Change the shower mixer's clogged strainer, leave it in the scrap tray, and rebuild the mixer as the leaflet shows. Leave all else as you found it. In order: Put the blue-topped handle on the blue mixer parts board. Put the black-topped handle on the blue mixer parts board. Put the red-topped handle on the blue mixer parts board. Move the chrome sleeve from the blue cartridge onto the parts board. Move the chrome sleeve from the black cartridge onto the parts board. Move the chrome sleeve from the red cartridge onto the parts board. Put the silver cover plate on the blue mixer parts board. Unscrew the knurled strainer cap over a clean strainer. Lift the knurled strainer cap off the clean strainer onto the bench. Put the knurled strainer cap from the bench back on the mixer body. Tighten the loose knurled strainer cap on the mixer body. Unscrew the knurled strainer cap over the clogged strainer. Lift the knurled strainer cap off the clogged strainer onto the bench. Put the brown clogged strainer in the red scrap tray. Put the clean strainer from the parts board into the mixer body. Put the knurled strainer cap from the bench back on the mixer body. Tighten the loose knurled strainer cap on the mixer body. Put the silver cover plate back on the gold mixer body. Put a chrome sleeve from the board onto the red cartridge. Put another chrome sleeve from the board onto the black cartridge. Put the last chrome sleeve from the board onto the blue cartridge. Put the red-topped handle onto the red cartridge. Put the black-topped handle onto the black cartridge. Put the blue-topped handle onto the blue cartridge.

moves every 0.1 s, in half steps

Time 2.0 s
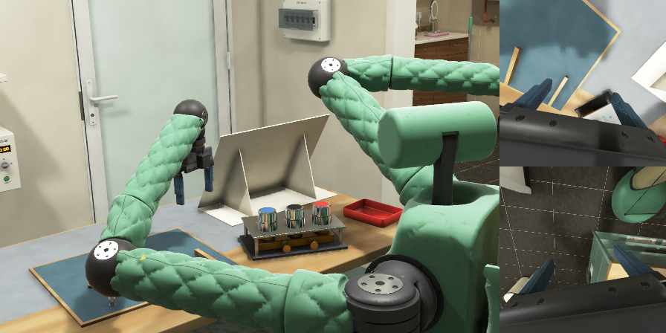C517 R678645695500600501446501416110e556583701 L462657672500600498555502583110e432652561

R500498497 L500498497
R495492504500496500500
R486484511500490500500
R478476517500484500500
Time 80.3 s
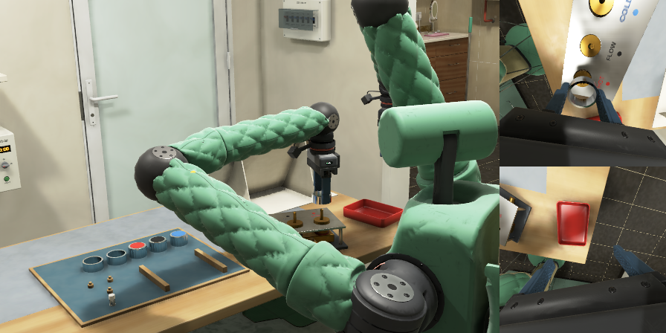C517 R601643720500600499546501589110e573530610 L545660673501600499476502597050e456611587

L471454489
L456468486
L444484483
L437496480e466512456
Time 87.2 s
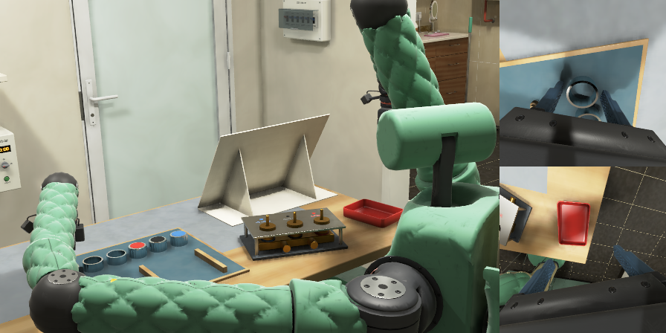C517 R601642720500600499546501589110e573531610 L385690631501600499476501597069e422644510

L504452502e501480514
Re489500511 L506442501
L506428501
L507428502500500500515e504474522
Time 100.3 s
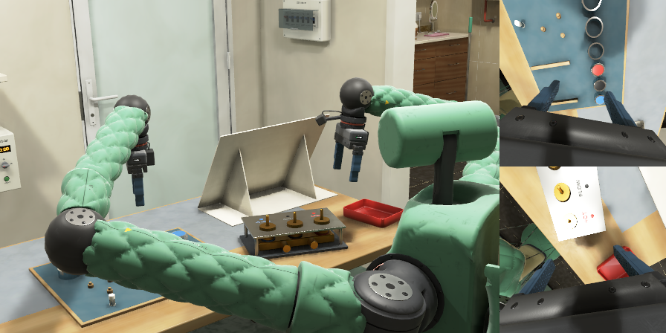C517 R563648684488599495474501597110e679634731 L429648646501600499476501597084e427622523

hold
R500500497 L500498497
R500510497e497506500 L500508497e501516512
R500524497e497522500 L500526497e501532512
R502538496e496540501 L500542497e500548510
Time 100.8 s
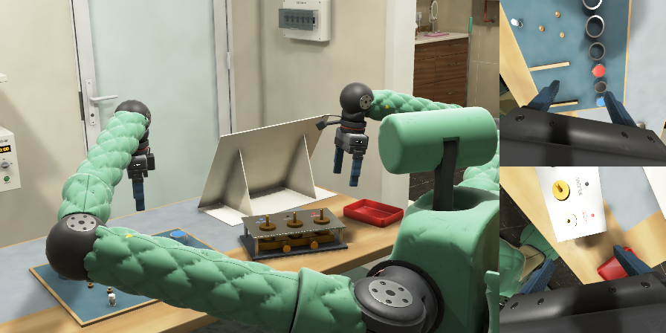C517 R563652684488599495474501597110e680636731 L429652646501600499476501597084e427625523

R500544497e495544504 L500544497e499550511
R500544497e497542502 L502542496e499548511
R500532497e494536502 L502532496e501542512
R502514496 L502516496
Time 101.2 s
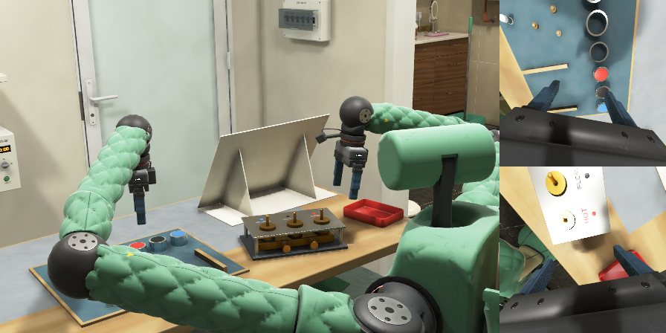C517 R563661684488599495474501597110e680645731 L429661646501600499476501597084e427633523

hold
hold
hold
hold
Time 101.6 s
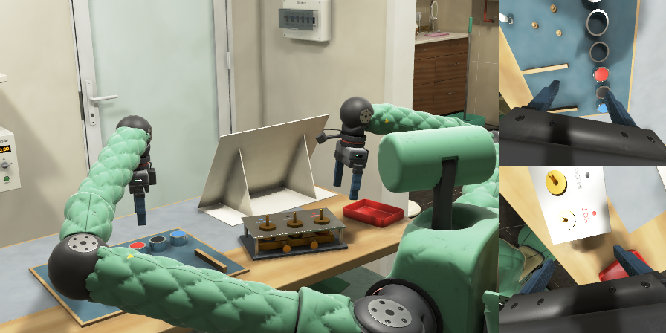C517 R564660684488599495474501597110e680645731 L429661646501600499476501597084e427634523

R499500498500500500475 L510498503500500497500
R500504497 L522498506
R500506497 L532498508
R500508497 L539496508500500497500
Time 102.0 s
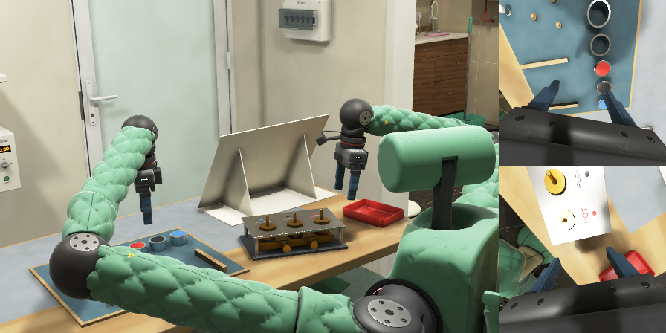C517 R563662684488599495474501597085e680646731 L434661648502600499476502597084e427634525

R498508497 L547496512
R498510497 L554498514502500496500
R499512496 L559498515502500496500
R499514496 L561496517501500494500
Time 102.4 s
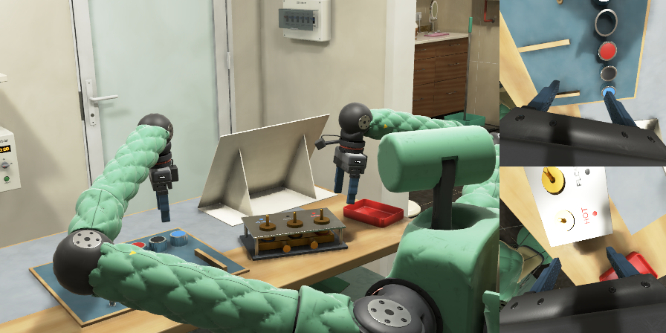C517 R563665684488599495474501597085e680647731 L445661651505600500476501597084e427634528

R499514496 L566494517501500494500e507498532
R498516497 L570496519502500493500
R498516497 L571498521
R498516497 L571498524501500494500
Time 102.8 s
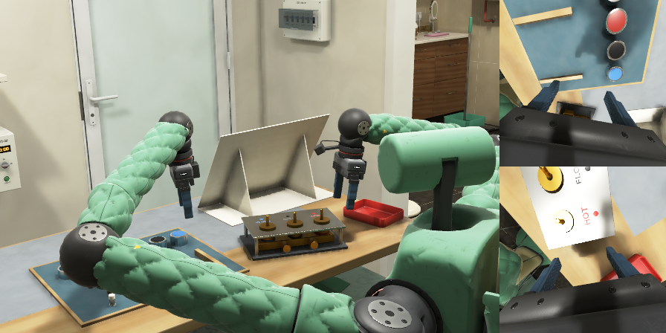C517 R562669684488599495474501597085e680648731 L459661656508600500476502597084e429633534

R499516496 L575500526502500493500
R499516496 L575498523502500493500
R496516495 L576498520502500493500e510500543
R496516495 L575500518
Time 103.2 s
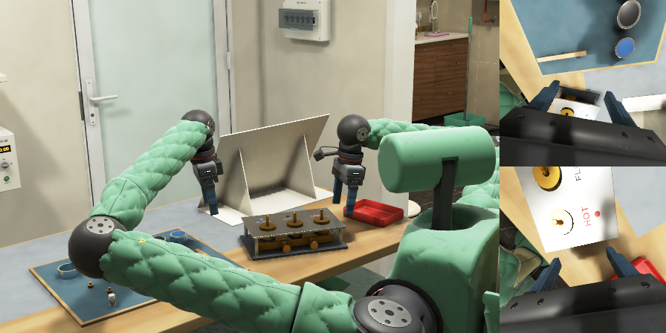C517 R562673684488599495474501597085e680649731 L475661661513599502476502597084e431633542

R498516497 L571508521502500496500
R498516497 L567520522
R498516497 L556534517500500497500
R498514497 L546544510
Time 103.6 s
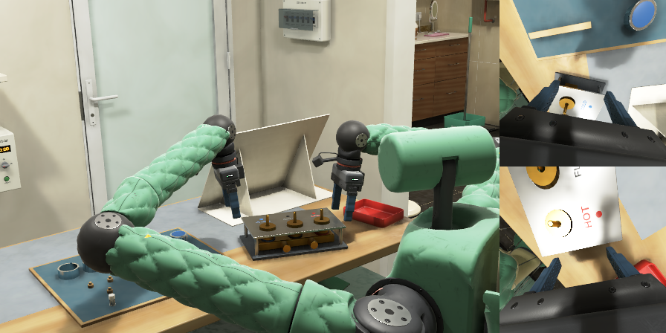C517 R561677684488599495474501597085e680650731 L488667666514599502476502597084e432634549

R498512497 L530546507
R496510495 L522546503
R499510496 L514544499
R499508496 L510540497e499524508
